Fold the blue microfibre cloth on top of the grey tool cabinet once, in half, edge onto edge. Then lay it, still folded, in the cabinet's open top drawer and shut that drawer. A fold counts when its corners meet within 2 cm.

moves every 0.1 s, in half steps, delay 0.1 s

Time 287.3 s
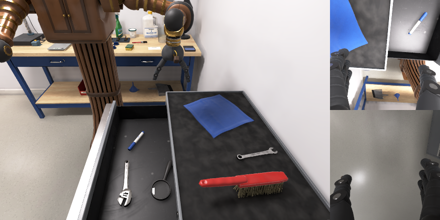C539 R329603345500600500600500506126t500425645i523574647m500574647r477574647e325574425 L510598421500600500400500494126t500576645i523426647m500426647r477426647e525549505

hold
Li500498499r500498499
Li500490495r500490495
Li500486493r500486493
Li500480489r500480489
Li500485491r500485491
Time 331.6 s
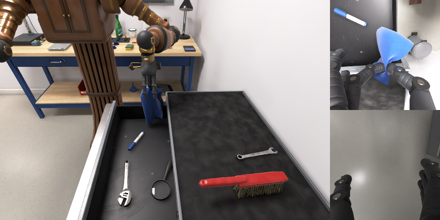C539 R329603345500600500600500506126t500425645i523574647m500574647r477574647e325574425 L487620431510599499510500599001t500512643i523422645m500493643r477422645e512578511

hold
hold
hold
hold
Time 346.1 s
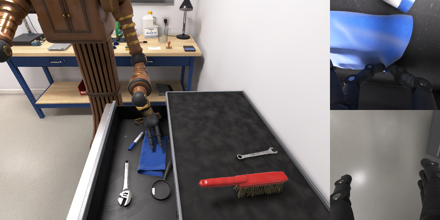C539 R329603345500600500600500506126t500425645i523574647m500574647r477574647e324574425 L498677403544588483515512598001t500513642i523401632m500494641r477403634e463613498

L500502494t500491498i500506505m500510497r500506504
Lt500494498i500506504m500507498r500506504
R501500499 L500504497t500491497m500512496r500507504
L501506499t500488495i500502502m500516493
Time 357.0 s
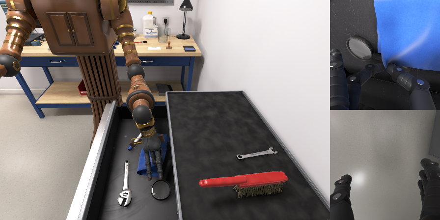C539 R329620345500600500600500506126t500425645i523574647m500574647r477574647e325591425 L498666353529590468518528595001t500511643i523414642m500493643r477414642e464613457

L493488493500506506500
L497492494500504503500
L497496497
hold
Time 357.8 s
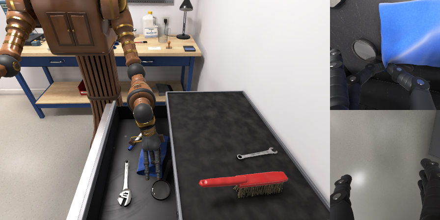C539 R329620345500600500600500506126t500425645i523574647m500574647r477574647e325591425 L497664352525591468520528594001t500511643i523413642m500493643r477413642e465611455

L499498501
R500500500
R500500500
hold
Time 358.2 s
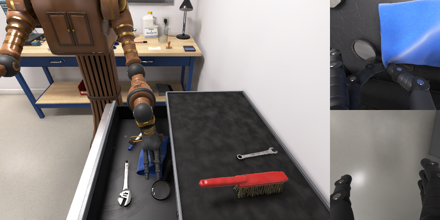C539 R329620345500600500600500506126t500425645i523574647m500574647r477574647e324591425 L496664352525591468520528594001t500511643i523413642m500493643r477413642e465611455

hold
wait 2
R503498500
hold
L501500501
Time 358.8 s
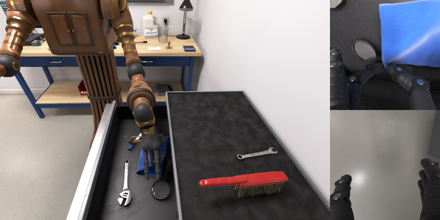C539 R329620345500600500600500506126t500425645i523574647m500574647r477574647e324591425 L496664352525591468520528594001t500511643i523413642m500493643r477413642e465612455

hold
hold
R499500501
hold
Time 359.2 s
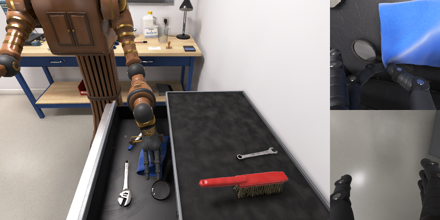C539 R329620344500600500600500506126t500425645i523574647m500574647r477574647e325591425 L496664352525591468520528594001t500511643i523413642m500493643r477413642e465612455

R500498503 L499498501
R503500500 L501498501
R503500497 L503500500
hold
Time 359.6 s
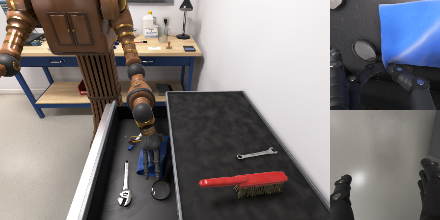C539 R329620345500600500600500506126t500425645i523574647m500574647r477574647e324591426 L496664352525591468520528594001t500511643i523413642m500493643r477413642e465612455

hold
hold
L501510496500502497500
L502522489500502494500
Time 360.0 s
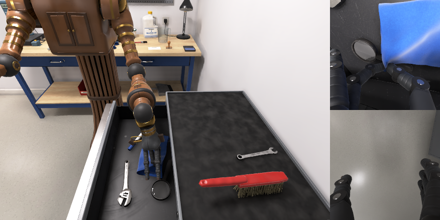C539 R329620344500600500600500506126t500425645i523574647m500574647r477574647e325591425 L497664352525591468520528594001t500511643i523413641m500493643r477413641e465612455

L502528489498502493500
L501528490497502494500
L503528494498502496500
L503526497498500496500
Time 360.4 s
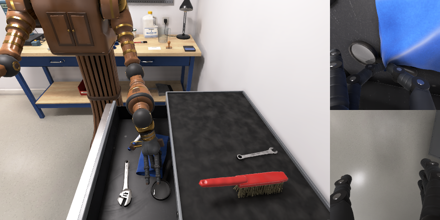C539 R329620345500600500600500506126t500425645i523574647m500574647r477574647e324591425 L497670350528590467523527593001t500511643i523413641m500493643r477413641e463611453

L503522497t500482491m500526485
L500516497499500499500i500497498r500497498
L500506494t500487494i500496497m500519491r500496497
L498500493t500499499i500492494m500502499r500492494
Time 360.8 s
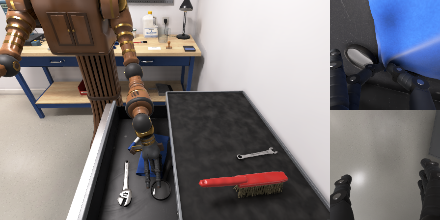C539 R329620345500600500600500506126t500425645i523574647m500574647r477574647e324591425 L498675349530589466523528593001t500511643i523413641m500493643r477413641e462610452

L497494492t500510502i500486489m500489503r500486489
R501498501 L495494490t500508502
R499500499 L493482490t500514502m500484503
L488468495500498503500t500506501m500493501
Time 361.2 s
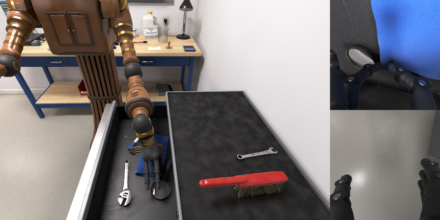C539 R329620345500600500600500506126t500425645i523574647m500574647r477574647e325591425 L498674348530589466524528593013t500517644i523405636m500486646r477405636e461608450

L485448505500496506500t500507500i500494495m500494500r500494495
L481434518505492507500t500503500i500497498r500497498
L472430542512488508500i500496496r500496496
L464434562516486509500t500499500m500501500
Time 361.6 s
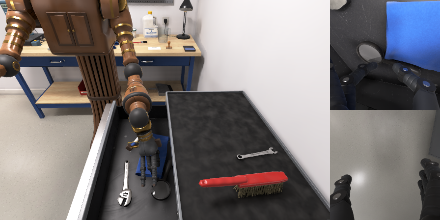C539 R329620345500600500600500506126t500425645i523574647m500574647r477574647e324591425 L494664348528590468520528594030t500525645i523400631m500477647r477400631e461609451

L465440574520484511500t500499500m500501500
L468444573522484509500
L474454558517488508500
L479470540513492507500
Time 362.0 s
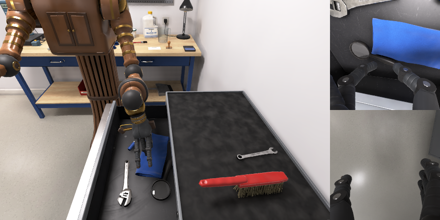C539 R329620345500600500600500506126t500425645i523574647m500574647r477574647e325591425 L486651363524595482508516598029t500524645i523398629m500477647r477398629e461614456

L489484520
L497496506504498501500
hold
L500498500
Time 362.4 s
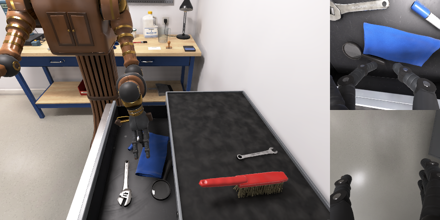C539 R329620345500600500600500506126t500425645i523574647m500574647r477574647e325591425 L484647368522597488504511599029t500524645i523397629m500477647r477397629e461614457

L497496500500502500500t500499500m500501500
L483486498497512506500t500496499i500502502m500506499r500502502
L466472493493524513500t500497500i500500501m500503500r500500501
L447458487488536519500t500496499m500505499
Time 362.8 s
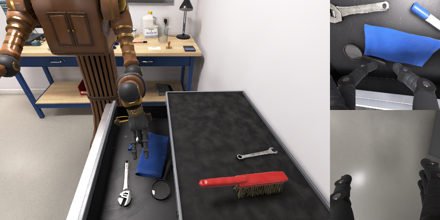C539 R329620345500600500600500506126t500425645i523574647m500574647r477574647e324591426 L482646367520597487507511599027t500523645i523398629m500479646r477398629e461614457

L434450480487546523500t500491497i500505504m500511496r500505504
R501500499 L425452475487552523500t500499500i500500499m500502500r500501500
L420454469485554522500t500494499i500500499m500508498r500500499
L414464467484554515500t500500501i500494495m500498502r500494495
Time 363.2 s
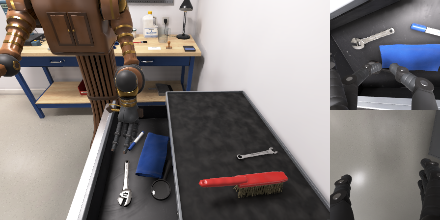C539 R329620345500600500600500506126t500425645i523574647m500574647r477574647e325591425 L468636363499597475536524590013t500517643i523403634m500487644r477403634e461613456

L409476463482552508500t500498500i500495496m500502500r500495495
L406490460482548499500t500492498i500498498m500511496r500498498
L405500456480546492500t500501501i500497497m500499501r500497497
L406504454480544489500t500497499i500499499m500505499r500500501
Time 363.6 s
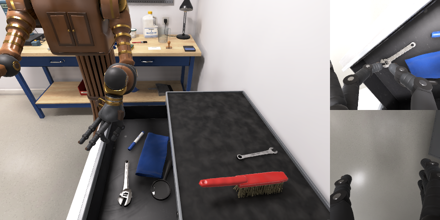C539 R329620345500600500600500506126t500425645i523574647m500574647r477574647e325591425 L448631354482593467565536566008t500515644i523399631m500490644r477400631e452612451

L409506454480544487500t500501502i500498498m500496503r500498498
L409508454480544487500t500499500m500501500
L408506456478542488500t500494498i500505504m500507497r500502502
L412504457478540488500t500500501i500499499m500499500r500497497
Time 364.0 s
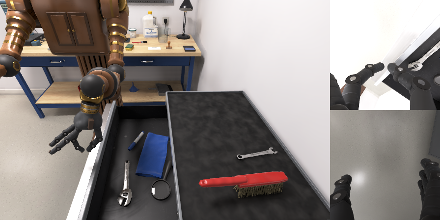C539 R329620345500600500600500506126t500425645i523574647m500574647r477574647e325591425 L428632344478589461586537535005t500514644i523398630m500491645r477401632e437610447

L419506461481538488500t500497499i500502502m500504499r500498498
L438504470486530492500t500500502i500497498m500496503r500496496
L458504480490520493500t500499499i500499499m500501500r500497497
L480500489494510497500t500494498i500504503m500508497r500499499
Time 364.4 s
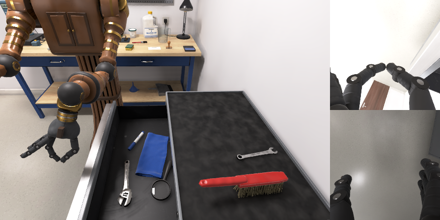C539 R329620345500600500600500506126t500425645i523574647m500574647r477574647e325591425 L411634335474586456595532505000t500511644i523399631m500494645r477402633e428605443

Lt500500501i500499499m500497502r500498498
L499498501m500495502r500495495
Lm500495502
hold
